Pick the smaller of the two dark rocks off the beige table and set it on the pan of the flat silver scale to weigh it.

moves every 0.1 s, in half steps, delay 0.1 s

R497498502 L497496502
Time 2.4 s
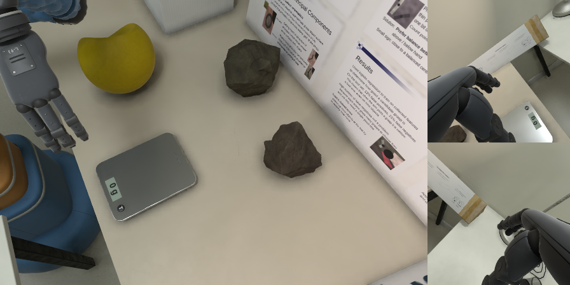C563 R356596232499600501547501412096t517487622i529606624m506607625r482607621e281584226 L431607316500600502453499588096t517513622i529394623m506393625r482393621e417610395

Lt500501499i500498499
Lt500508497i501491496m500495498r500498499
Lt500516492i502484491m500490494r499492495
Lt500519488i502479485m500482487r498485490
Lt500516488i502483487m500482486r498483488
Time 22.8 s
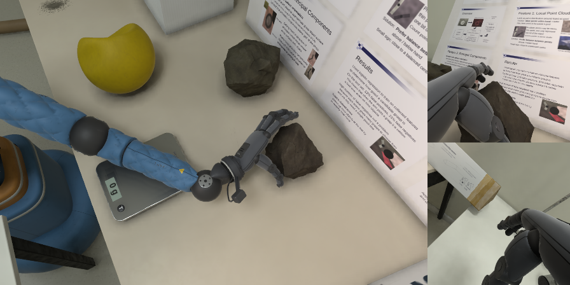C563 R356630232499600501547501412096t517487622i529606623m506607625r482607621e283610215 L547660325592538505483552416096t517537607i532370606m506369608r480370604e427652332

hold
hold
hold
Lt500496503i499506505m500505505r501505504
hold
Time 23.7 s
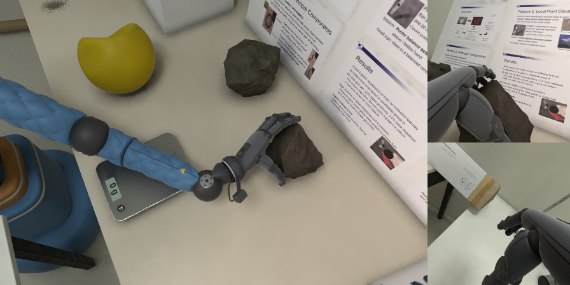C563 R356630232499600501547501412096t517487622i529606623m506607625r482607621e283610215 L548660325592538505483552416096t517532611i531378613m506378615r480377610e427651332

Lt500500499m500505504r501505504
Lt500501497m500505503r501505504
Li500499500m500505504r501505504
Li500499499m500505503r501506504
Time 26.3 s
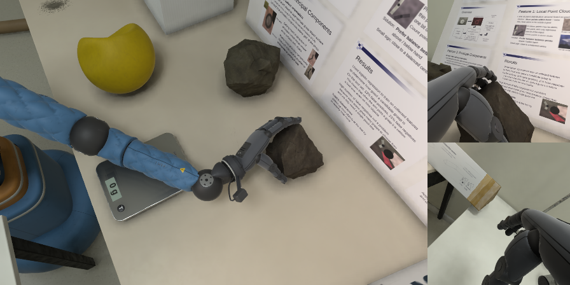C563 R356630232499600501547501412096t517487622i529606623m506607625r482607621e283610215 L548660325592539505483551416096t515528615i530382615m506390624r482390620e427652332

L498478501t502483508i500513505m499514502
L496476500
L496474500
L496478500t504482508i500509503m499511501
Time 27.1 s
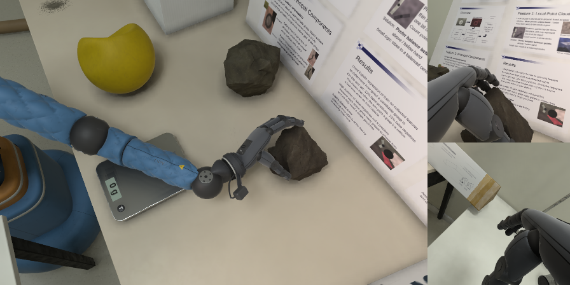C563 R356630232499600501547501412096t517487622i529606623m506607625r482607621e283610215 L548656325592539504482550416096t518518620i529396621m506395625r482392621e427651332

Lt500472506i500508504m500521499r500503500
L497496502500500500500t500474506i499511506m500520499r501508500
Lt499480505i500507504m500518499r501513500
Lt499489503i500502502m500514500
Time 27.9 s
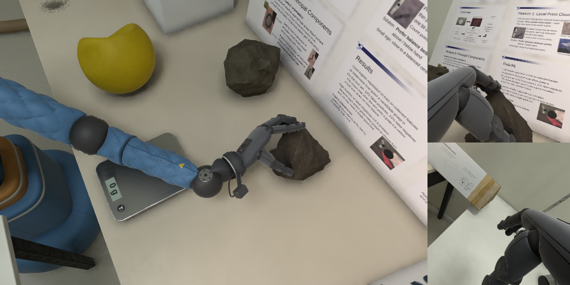C563 R356630232499600501547501412096t517487622i529606623m506607625r482607621e284610215 L548656325592539503482550415096t518514621i528401626m506399624r483406621e427652333

Lt499500500i500499500m500498500r500497500
Lt499501499i500498499m500498500r500497500
Lt499503498i500498499m500498500r500497500
Lt499506497i500495498m500496500r500495500
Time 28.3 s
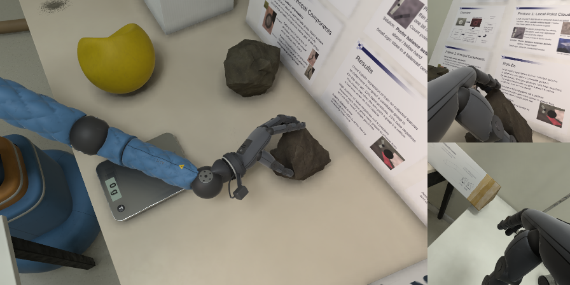C563 R356630232499600501547501412096t517487622i529606623m506607625r482607621e284610215 L548656325592539503482550416096t518515621i529398625m506395624r483403621e427651333

Lt499510495i501487493m500487494r499484497
Lt499513493i502481488m500483490r498481493
Lt500515489i502478484m500482487r498481490
Lt500513490m500485488r498484489
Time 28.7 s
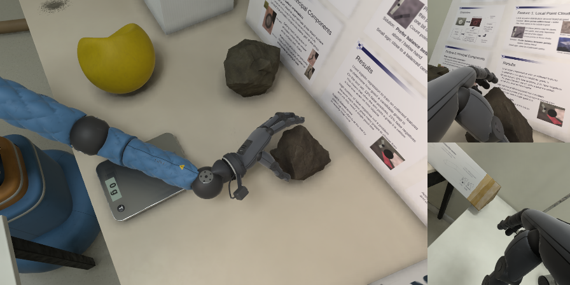C563 R356630232499600501547501412096t517487622i529606623m506607625r482607621e284610215 L548656325592539504482550416096t518523617i531379613m506378615r481383615e427651333

Li501491493
L496494500r499492494
Lm500499499r499495495
hold
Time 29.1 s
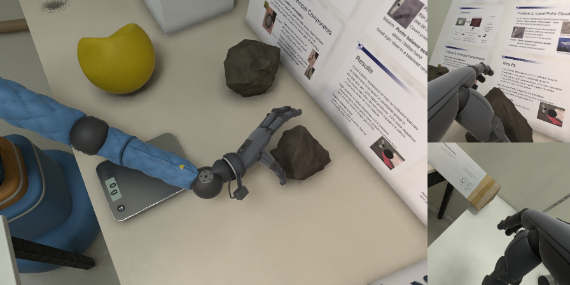C563 R356630232499600501547501412096t517487622i529606623m506607625r482607621e283610215 L548656325592539504482550416096t517536607i532370606m506369607r480371605e427651333

hold
hold
L496494505497502499500
L495494508493504497500
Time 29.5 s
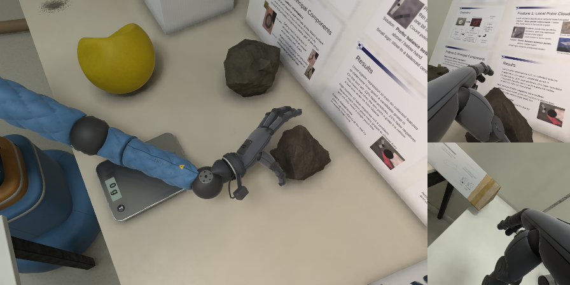C563 R356630232499600501547501412096t517487622i529606623m506607625r482607621e283610215 L548656325592539503481550415096t517537606i532370606m506369607r479369604e427652333

L494494509491506496500
L494494509487508498500
L495496508483510499500
L496498509480510498500
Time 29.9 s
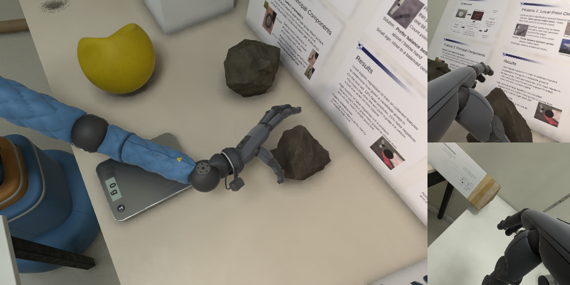C563 R356630232499600501547501412096t517487622i529606623m506607625r482607621e283610215 L547656326593537493477541412096t517537606i532370606m506369607r479369604e425655337

L498498508480510498500
L497498507480512498500
L497500507478512499500
L497502507478512499500
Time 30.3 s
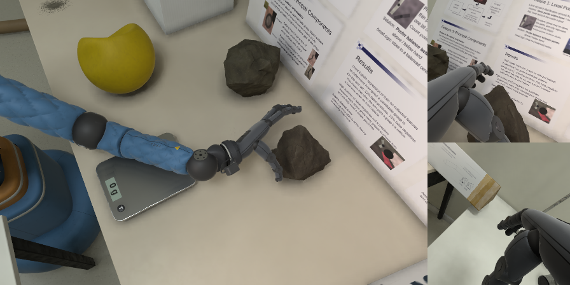C563 R356630232499600501547501412096t517487622i529606623m506607625r482607621e283610215 L548657327592534480469527409096t517537606i532370606m506369607r479369603e423659340

L499502506477512497500
L500502504477512497500
L500502504478512499500
L499504503480512498500
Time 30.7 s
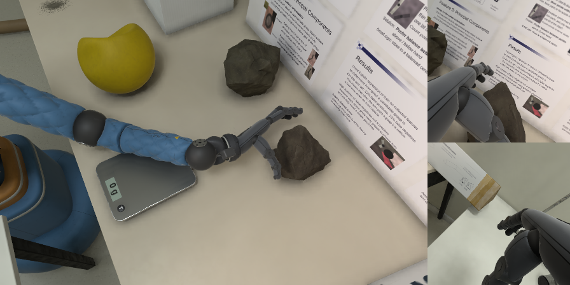C563 R356630232499600501547501412096t517487622i529606623m506607625r482607621e283610215 L548658327589529466461512409096t517537606i532370606m506369607r479369603e421660343

L498506501480512498500
L498506501480510498500
L498506501483510499500
L500506500483510499500
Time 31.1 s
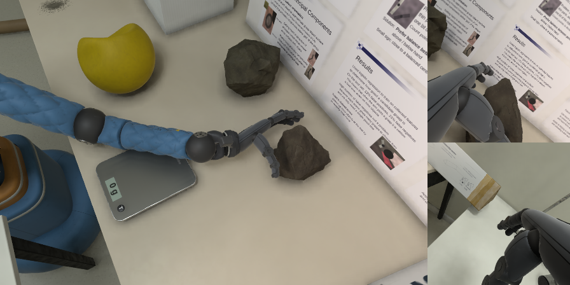C563 R356630232499600501547501412096t517487622i529606623m506607625r482607621e283610215 L548660327586522455454499411096t517537606i532370606m506369607r479369603e420662345

L500502500486508499500
L500502500488506500500
L498500501493504500500
hold
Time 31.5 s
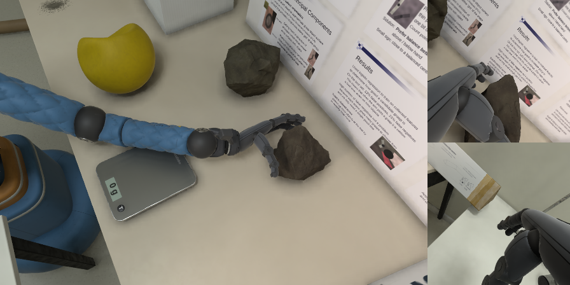C563 R356630232499600501547501412096t517487622i529606623m506607625r482607621e283610215 L549662326584517449449491414096t517537606i532370606m506369607r479369603e420662347

L497494502
hold
hold
L500496500
L502498499500498500500
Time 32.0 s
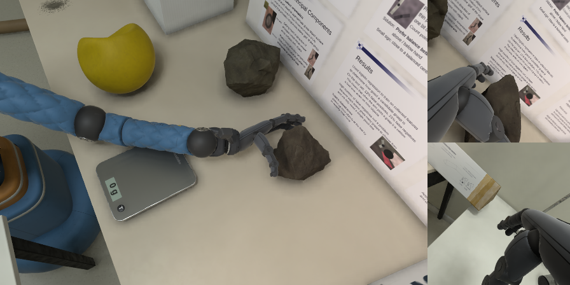C563 R356630232499600501547501412096t517487622i529606623m506607625r482607621e283610215 L549662326584517448449491414096t517537606i532370606m506369607r479369603e420662347

L502498499
L501500497498498501500
L502500496498496501500
L502500496
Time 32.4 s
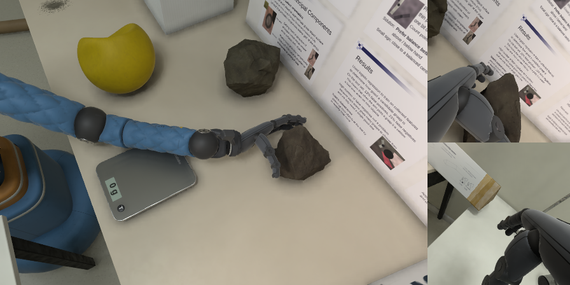C563 R356630232499600501547501412096t517487622i529606623m506607625r482607621e283610215 L550662326585517450451491414096t517537606i532370606m506369607r479369603e421661344

L502500496499498498500
L502500496499496498500
L501502494
L501500494500498500500
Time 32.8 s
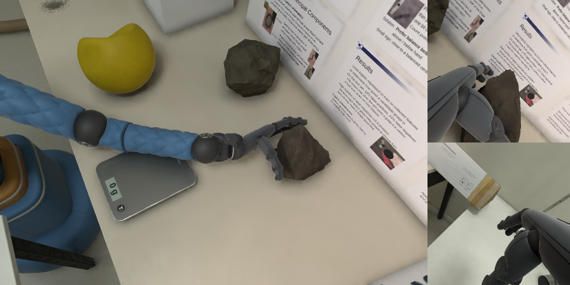C563 R356630232499600501547501412096t517487622i529606623m506607625r482607621e283610215 L552663325586516452453490412096t517537606i532370606m506369607r479369603e422659341

L500500496
L501498497498498501500
hold
hold
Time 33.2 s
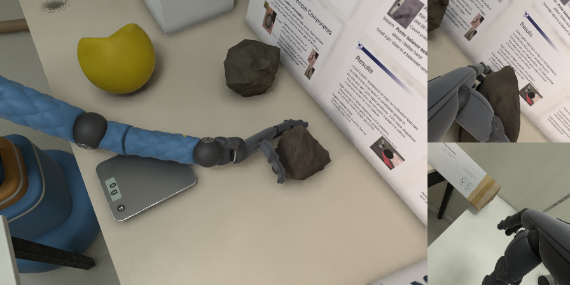C563 R356630232499600501547501412096t517487622i529606623m506607625r482607621e283610215 L553665324587517453454490412096t517537606i532370606m506369607r479369603e423658339

hold
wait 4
Lt500496503i499505504m500505504r501505504
Lt500495504i499505505m500505505r501505505
Li499505504m500505504
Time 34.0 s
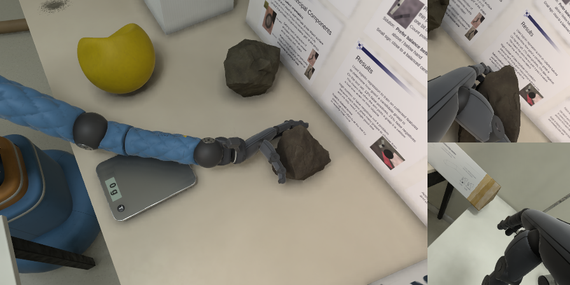C563 R356630232499600501547501412096t517487622i529606623m506607625r482607621e283610215 L553665324587517453454490412096t517534608i531373609m506372610r480373607e423658339

Lt500496504i499505504m500505504r500504504
Lt500496504i499506504m500505504r501505504
Lt500495505m500505504r501506504
Lt500496503i500504503m500505503r501506504
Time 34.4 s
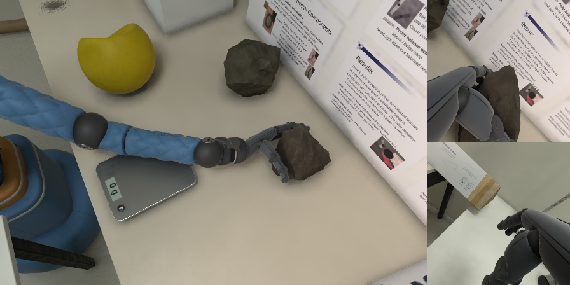C563 R356630232499600501547501412096t517487622i529606623m506607625r482607621e283610215 L553665324587517453454490412096t517529614i531380614m506378615r480378612e423658339

Lt500497502i500503503m500505504r501505504
Lt500498501i500503503m500505503r500504503
Lt500498501i499505503m500505503r500505503
Li499506504m500505503r501505503
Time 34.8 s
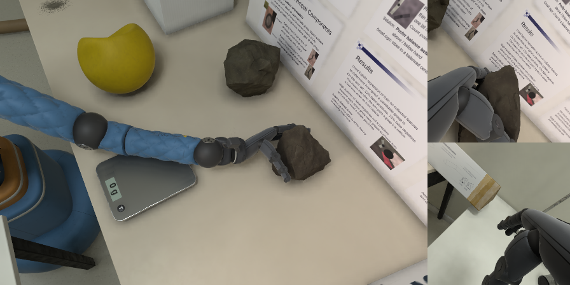C563 R356630232499600501547501412096t517487622i529606623m506607625r482607621e283610215 L553665324587517453454490412096t517525616i530384618m506384619r481384616e423658339

Lt499498500i499506503m500504503r500505503
Lt499497501i499505503m500504503r500504503
Lt500496502i500500499m500505503r500505503
Lt500496502i500499499m500505502r501505502
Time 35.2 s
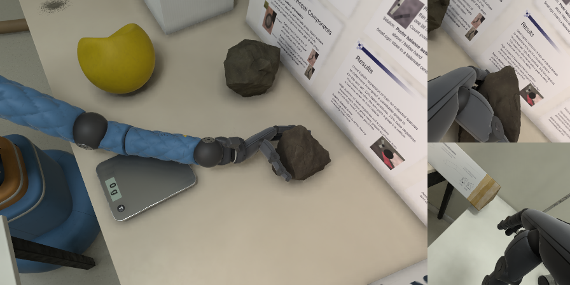C563 R356630232499600501547501412096t517487622i529606623m506607625r482607621e283610215 L553664324587517453454490412096t517522617i530388620m506390623r482389620e423658339

Lm500506501r500501500
Lt500497501i500498499m500501500
Lt500494503
hold
Lt500495502m500501500
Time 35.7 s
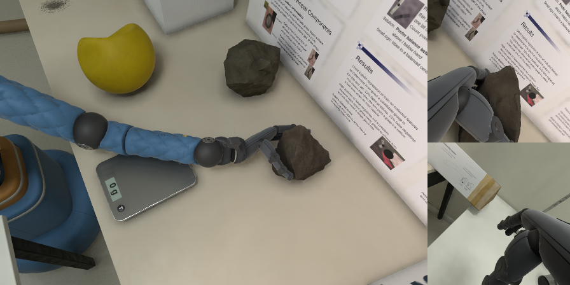C563 R356630232499600501547501412096t517487622i529606623m506607625r482607621e283610215 L553665324587517453454490412096t517516620i530386619m506391624r482389619e423658339

Lt500495502m500501500r500501500
hold
Lm500501500
Lt500498501r500501500
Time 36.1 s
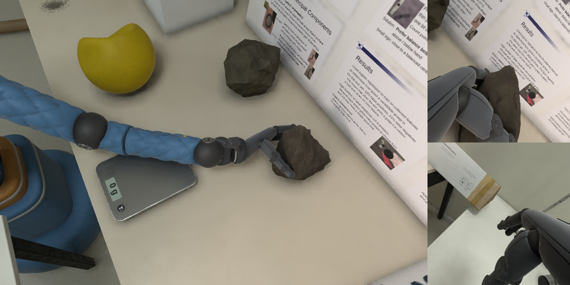C563 R356630232499600501547501412096t517487622i529606623m506607625r482607621e283610215 L553665324587517453454490412096t517511622i530386619m506390623r482389619e423658339

hold
Lt500502499m500501500r500501500
Lt500494502i500504502m500503501
Lt500482503i500510503m500507501r500502501
Lt500471504i499515505m500510502r500503501
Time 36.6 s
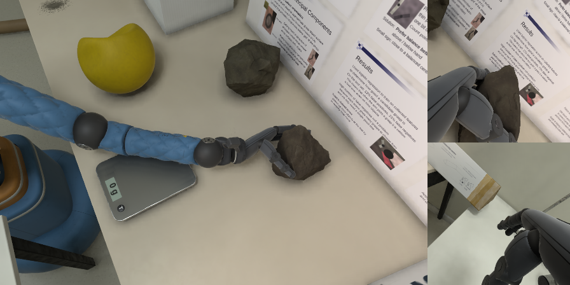C563 R356630232499600501547501412096t517487622i529606623m506607625r482607621e283610215 L553664324587517453454490412096t517509623i530389620m506390623r482388618e423658339

Li500511503r500504501
L498494501500498500500i500508502m500511501r500505502
Li500507502
Lt501473503i500505502
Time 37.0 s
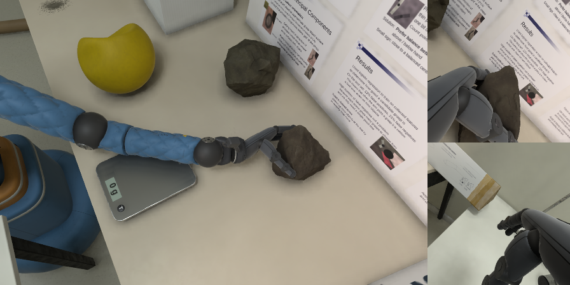C563 R356630232499600501547501412096t517487622i529606623m506607625r482607621e283610215 L552664324587517453454489412096t517507624i529393621m506391623r482389619e423658339

Lt502470503i500507503m500513502r500505502
hold
Li500509503r500506502
hold
L498494501497498499500
L499490506488498503500
L501486509480500505500
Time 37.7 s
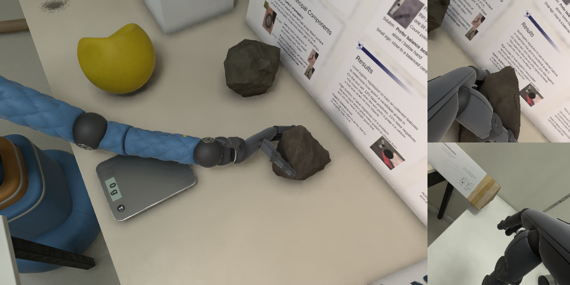C563 R356630232499600501547501412096t517487622i529606623m506607625r482607621e283610215 L553664324587516453454486412096t514508623i529394622m506392624r482389619e423658339

L503484512478498506500
L504486514475498506500t507471503i501504501m500513502r500507502
L504484514474498507500t508471503i501501501r500508502
L501484513474496507500t509472503i501500500m499513502r500508502
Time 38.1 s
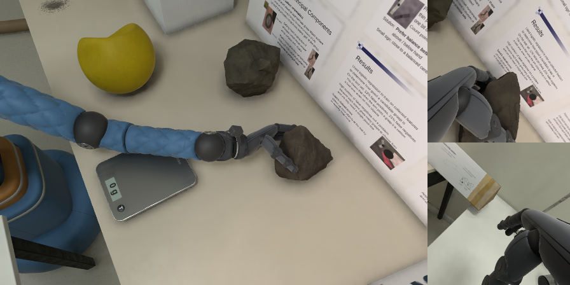C563 R356630232499600501547501412096t517487622i529606623m506607625r482607621e284610215 L553662326586512451456471415093t514505624i529398623m506392624r482388619e424657340

L500486512474496507500i501501500m499513502r499508502
L500486512474496507500t508468501i500507503m499519501r499508502
L500484512473498505500i500507504r499508502
L502486511473496505500i500508503m499520501r499508502
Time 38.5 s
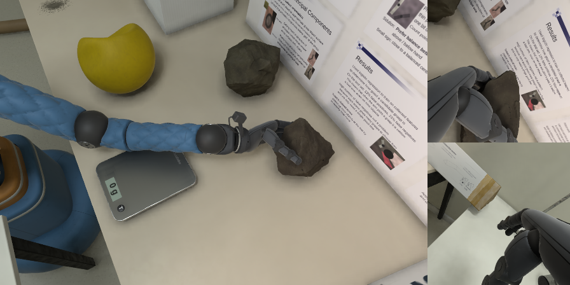C563 R356630232499600501547501412096t517487622i529606623m506607625r482607621e284610215 L554660328587507451459456420092t515504624i529397624m506392624r482388618e424656340

L500486507474496507500i500508502m499519501r499507502e509488499
L497486507478498506500t508469501i500506502m499519502r499507502
L497488502485498502500i501505502m499519502r499508503
Lt508470501i500506502m499520502r499508503
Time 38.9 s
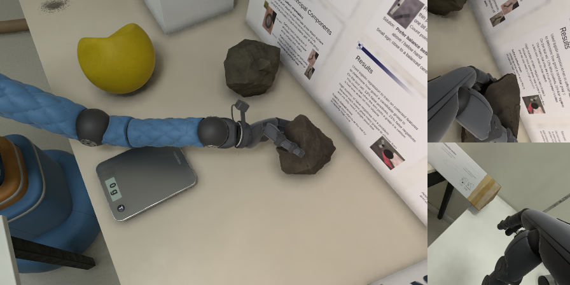C563 R356630232499600501547501412096t517487622i529606623m506607625r482607621e283610215 L554659330588504453463445425093t516503624i529395624m506392624r482388618e425655340

Li500509502m499520501r499508503
Lt505475500i499512502m499517501r499508502
Lt498471493i499519500m500524497r500507502
Lt498468490i498525496
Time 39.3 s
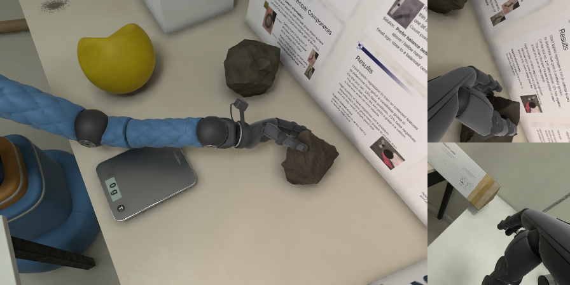C563 R355630232499600501547501412096t517487622i529606623m506607625r482607621e283610215 L554658329588502453462444426061t521487626i527412627m506406625r482394620e425655340

Li499519496r500507502
Lt501469492
L497508499i500502500
L498498501500500500500t503469492i500501500
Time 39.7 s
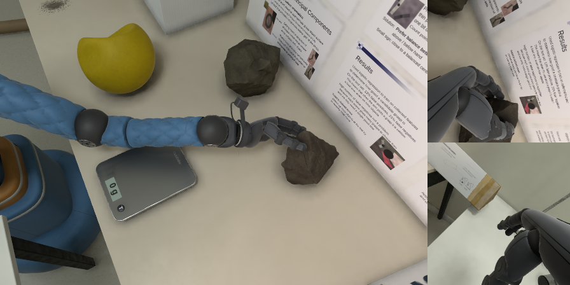C563 R355630232499600501547501412096t517487622i529606623m506607625r482607621e284610215 L554657330588503453463444426050t518485624i526428624m506409625r482395621e425655339

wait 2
Lt505471493i500502500r500505501
Lt504478496i500501500m500513499r500504501
Lt501492499m500505500r500501500
Lt500501500i500499500m500499500r500499500
Lt500501500i500498500m500498500r500498500
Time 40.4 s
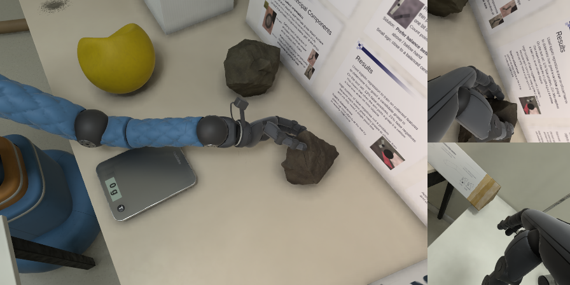C563 R356630232499600501547501412096t517487622i529606623m506607625r482607621e284610215 L554657330589502454463445425050t517486624i526428624m506410625r482395621e425655339

Lt500501500i500497500m500497500
Lt500501500i500497500m500497500r500497500
Lt499505500i501493500m500494500r499495498
Lt499513499i501485500m500489499r499492495
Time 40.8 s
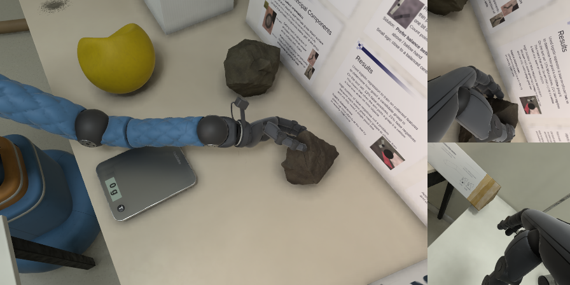C563 R356630232499600501547501412096t517487622i529606623m506607625r482607621e284610215 L554658330588503453463444426058t518489624i526423624m506406625r482391620e425655340

Lt499520499i502483501m500486499r499487491
Li502480500m500484495r498485489
Lt500513498i501487500m500486494
Lm500492496r499492494
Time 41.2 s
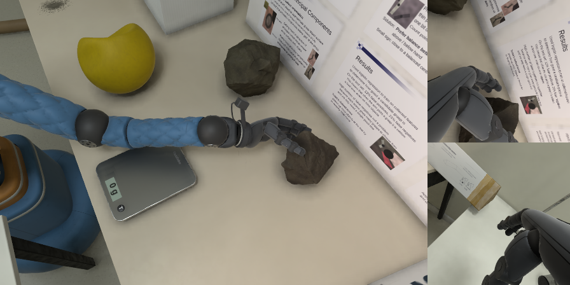C563 R356630232499600501547501412096t517487622i529606623m506607625r482607621e283610215 L554658330588503453463444426096t516509623i529399625m506387621r480375609e425655339

Lt500503499i500495499m500498499
Lm500502502r500499500
Lm500504502r500502502
Lm500504503r500504503
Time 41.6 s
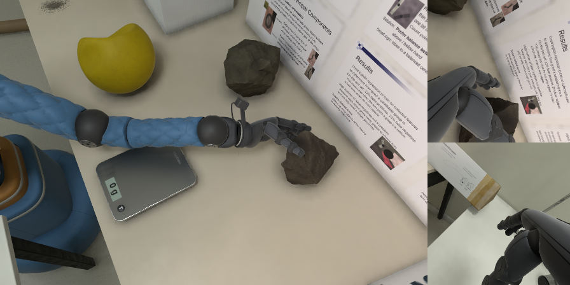C563 R356630232499600501547501412096t517487622i529606623m506607625r482607621e283610215 L554658330588503453463444426096t516513622i529394624m506386621r480372607e425655339

Lm500504502r500505503
Lm500504502r501505503
Lm500505502r500505503
Lr500504504
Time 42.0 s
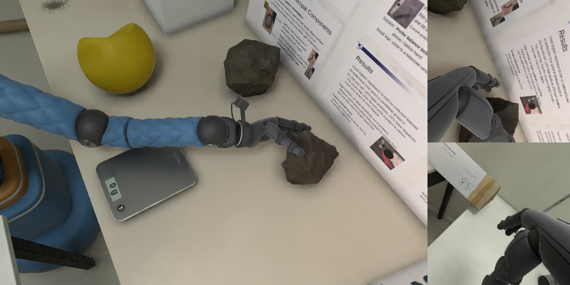C563 R356630232499600501547501412096t517487622i529606623m506607625r482607621e283610215 L554658330588503453463444426096t517512622i529394624m506392624r480378611e425655339

Lt500504499i501495498m500497499r500499500
L496498500506504501500t500511495i501488494m500490495r499492494
L497502499513510502500t500516493i502485491m500487492r499493494
L497498499517512501500t500517489i502483488m500483488r499493494
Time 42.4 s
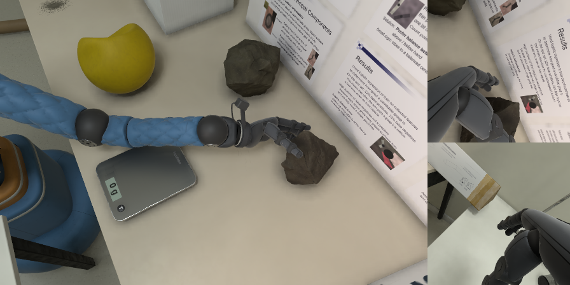C563 R356630232499600501547501412096t517487622i529606623m506607625r482607621e283610215 L554658329587506451460447425096t516522618i530386620m506384620r480373608e426655341

L497494499521512499500t501514489i502484487m500489491r500496496
L497490499522512498500m500491492
L496490498523512500500i501495494m500494495
L496490498525514499500m500496497
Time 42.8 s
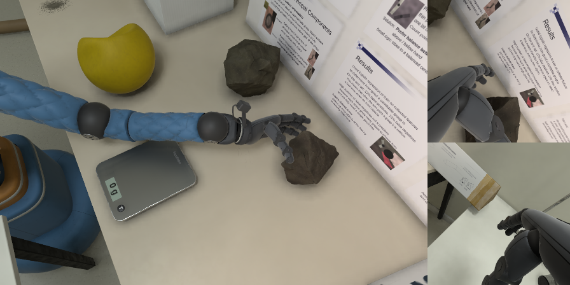C563 R356630232499600501547501412096t517487622i529606623m506607625r482607621e283610215 L554658329582514445454460421096t517536607i532371607m506371609r480370604e426655346

L495492496528516499500t500501499
L495492496529516498500
L497492495529516498500
L497492495531518500500
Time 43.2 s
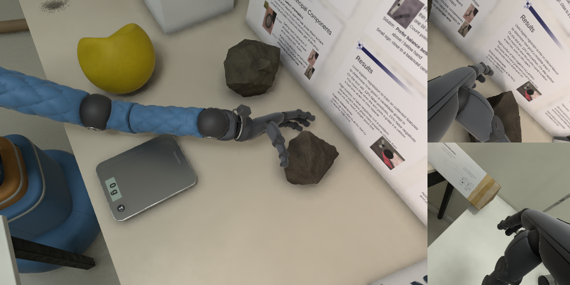C563 R356630232499600501547501412096t517487622i529606623m506607625r482607621e283610215 L554658327575527440444479420096t517537606i532370606m506369608r480370604e427653351

L497492495531518500500
L497490495532518499500
L497492495532518499500
L497492495532518499500
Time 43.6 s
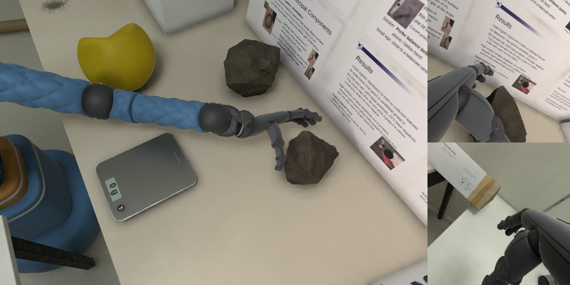C563 R356630232499600501547501412096t517487622i529606623m506607625r482607621e283610215 L553657325567542438433498426096t517537606i532370606m506369608r480370604e429649357

L497492495532518499500e512472523
L495494496532518499500e512470523
L495494496532518499500
L495496496531516500500
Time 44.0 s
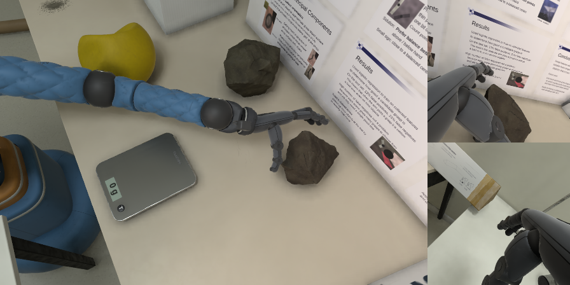C563 R356630232499600501547501412096t517487622i529606623m506607625r482607621e283610215 L553658324559557442424515437096t517537606i532370606m506369608r480370604e431644363

L497496495531516500500
L497496495528516499500
L494494494527516498500
L494494494526514500500
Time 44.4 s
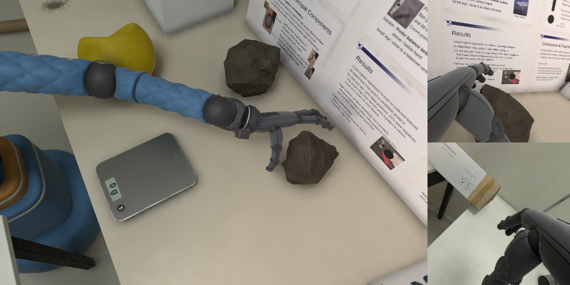C563 R356630232499600501547501412096t517487622i529606623m506607625r482607621e283610215 L553658323553568449417528452096t517537606i532370606m506369608r480370604e433639365

L495496496526514500500
L497498495523514500500
L497498495521512499500
L495496496518510498500
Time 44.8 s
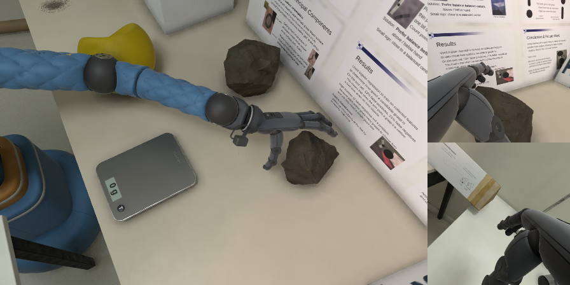C563 R356630232499600501547501412096t517487622i529606623m506607625r482607621e283610215 L553659322548577458413536466096t517537606i532370606m506369608r480370604e435635365

L494496499515508498500
L496494500509504499500
L496496500
hold
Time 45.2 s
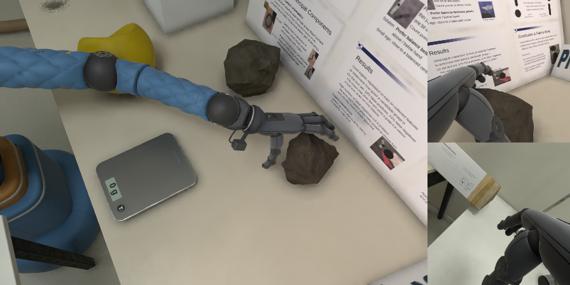C563 R356630232499600501547501412096t517487622i529606623m506607625r482607621e283610215 L552659321547580462412538472096t517537606i532370606m506369608r480370604e435633365

hold
hold
hold
L494496499
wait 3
L496498500
L499500498
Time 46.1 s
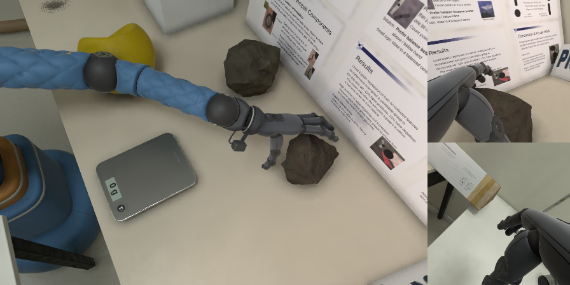C563 R356630232499600501547501412096t517487622i529606623m506607625r482607621e283610215 L552659321547580462412538472096t517537606i532370606m506369608r480370604e435634365

L501502494
L501502494
L501504497
L502504499
